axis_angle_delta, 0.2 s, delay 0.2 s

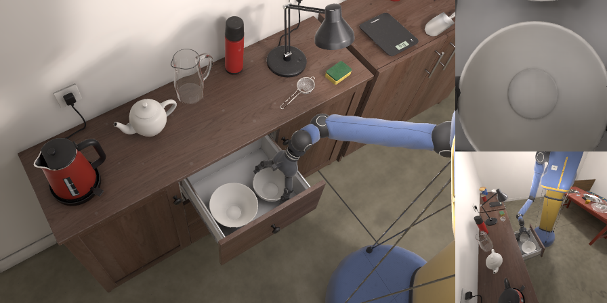R 629 -206 639, 29 30 -91, 71 -70 -1, 141, tips 0 -78 178, 15 84 178, -15 87 179. Camera 605 650 2310, 12 -50 -86, -97 -23 0

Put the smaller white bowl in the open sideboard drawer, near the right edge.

position: 0.0 0.3 0.0; rotation: -0.16 -0.87 -0.46 0.1; gripper: 12.6; thumb: 0.0 1.3 0.2; index: 0.0 -1.4 0.3; middle: 0.0 -0.6 0.2
